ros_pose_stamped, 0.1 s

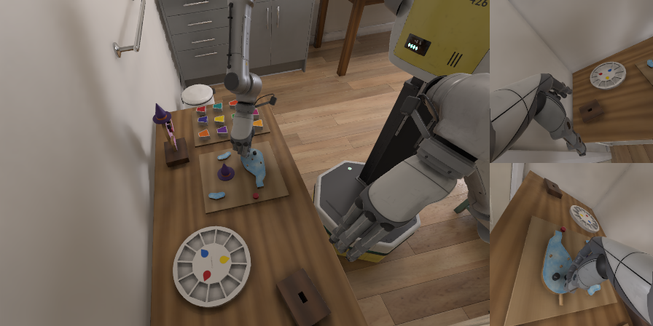R 612 -209 33, 0 0 -100, 74 67 0, 0, tips 19 46 121, 20 57 122, 7 48 68, -11 46 60. L 630 239 278, 0 0 -100, -100 0 0, 104, tips 9 10 133, 25 -112 135, 6 -113 135, -11 -113 131. Camera 886 307 689, -29 -57 -77, -85 52 -7
right_pose: {position: {x: 0.6125, y: -0.2090, z: 0.0335}, orientation: {x: 0.408, y: 0.913, z: 0.001, w: 0.002}}
right_gripper: {position: 0.0000}
right_thumb: {thumb_x: 0.0190, thumb_y: 0.0459, thumb_z: 0.1214}
right_index: {index_x: 0.0198, index_y: 0.0568, index_z: 0.1225}
right_middle: {middle_x: 0.0073, middle_y: 0.0483, middle_z: 0.0680}
right_ring: {ring_x: -0.0108, ring_y: 0.0462, ring_z: 0.0601}
left_pose: {position: {x: 0.6303, y: 0.2388, z: 0.2779}, orientation: {x: 0.707, y: -0.707, z: -0.001, w: 0.000}}
left_gripper: {position: 0.1037}
left_thumb: {thumb_x: 0.0088, thumb_y: 0.0099, thumb_z: 0.1331}
left_index: {index_x: 0.0249, index_y: -0.1125, index_z: 0.1348}
left_middle: {middle_x: 0.0065, middle_y: -0.1126, middle_z: 0.1353}
left_ring: {ring_x: -0.0114, ring_y: -0.1133, ring_z: 0.1313}

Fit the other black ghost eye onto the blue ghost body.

right_pose: {position: {x: 0.6118, y: -0.2102, z: 0.0267}, orientation: {x: 0.408, y: 0.913, z: -0.001, w: 0.001}}
right_gripper: {position: 0.0004}
right_thumb: {thumb_x: 0.0197, thumb_y: 0.0559, thumb_z: 0.1182}
right_index: {index_x: 0.0214, index_y: 0.0475, index_z: 0.1186}
right_middle: {middle_x: 0.0073, middle_y: 0.0480, middle_z: 0.0681}
right_ring: {ring_x: -0.0108, ring_y: 0.0463, ring_z: 0.0600}
left_pose: {position: {x: 0.6307, y: 0.2385, z: 0.2778}, orientation: {x: 0.707, y: -0.707, z: -0.001, w: 0.000}}
